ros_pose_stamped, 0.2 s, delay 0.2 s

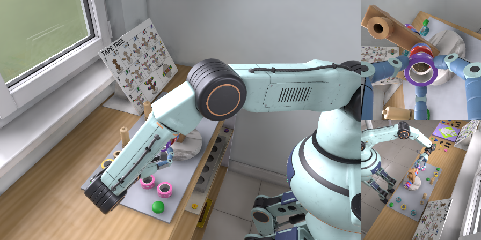R 438 151 124, -9 -97 -22, -11 23 -97, 38, tips 0 -26 145, 23 14 145, -24 14 145. Base. Camera 147 674 708, 31 -71 -63, -92 -40 -1
pose: {position: {x: 0.4384, y: 0.1509, z: 0.1239}, orientation: {x: 0.017, y: -0.780, z: 0.621, w: 0.069}}
gripper: {position: 0.0380}
thumb: {thumb_x: 0.0000, thumb_y: -0.0263, thumb_z: 0.1448}
index: {index_x: 0.0229, index_y: 0.0142, index_z: 0.1454}
middle: {middle_x: -0.0241, middle_y: 0.0140, middle_z: 0.1451}
base: {forward: 0.0000, left: 0.0000, turn_left: 0.000}

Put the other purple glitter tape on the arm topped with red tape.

pose: {position: {x: 0.4390, y: 0.1268, z: 0.1170}, orientation: {x: 0.017, y: -0.782, z: 0.620, w: 0.067}}
gripper: {position: 0.0234}
thumb: {thumb_x: 0.0000, thumb_y: 0.0026, thumb_z: 0.1298}
index: {index_x: -0.0147, index_y: -0.0062, index_z: 0.1184}
middle: {middle_x: 0.0124, middle_y: -0.0078, middle_z: 0.1187}
